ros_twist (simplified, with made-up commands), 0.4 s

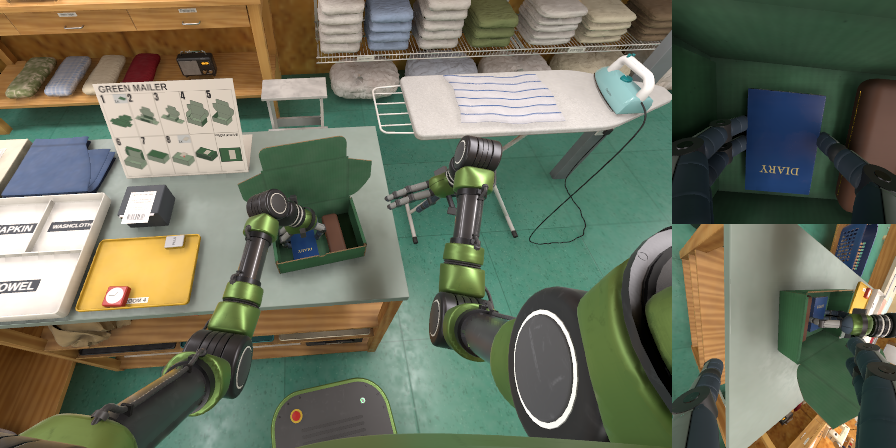R 548 -303 154, 13 68 -73, -16 74 66, 126, tips 0 -75 146, 12 74 147, -12 74 147. L 578 -12 21, 11 1 -99, 3 -100 -1, 69, tips 0 42 145, 12 -44 147, -12 -44 146. Base. Camera 101 -15 850, 52 -11 -85, -20 -98 0

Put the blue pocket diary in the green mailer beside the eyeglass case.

right_twist: {linear: {x: 0.000, y: 0.000, z: 0.000}, angular: {x: 0.00, y: 0.00, z: 0.00}}
right_gripper: {position: 0.126}
right_thumb: {thumb_x: 0.000, thumb_y: 0.000, thumb_z: 0.000}
right_index: {index_x: 0.000, index_y: 0.000, index_z: 0.000}
right_middle: {middle_x: 0.000, middle_y: 0.000, middle_z: 0.000}
left_twist: {linear: {x: 0.000, y: 0.000, z: 0.000}, angular: {x: 0.00, y: 0.00, z: 0.00}}
left_gripper: {position: 0.076}
left_thumb: {thumb_x: 0.000, thumb_y: 0.073, thumb_z: 0.013}
left_index: {index_x: 0.000, index_y: -0.067, index_z: 0.007}
left_middle: {middle_x: 0.000, middle_y: -0.066, middle_z: 0.006}
cmd_vel: {linear: {x: 0.000, y: 0.000}, angular: {z: 0.000}}
